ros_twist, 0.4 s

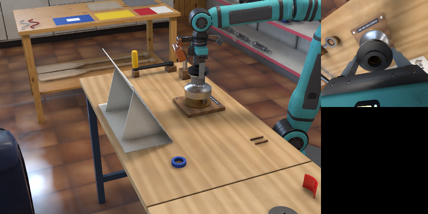R 505 -40 990, 0 0 -100, -1 100 0, 88. Camera 884 1492 1648, -12 -88 -47, -99 15 -2

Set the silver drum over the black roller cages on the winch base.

twist: {linear: {x: 0.000, y: 0.000, z: -0.029}, angular: {x: 0.00, y: 0.00, z: 0.00}}
gripper: {position: 0.078}
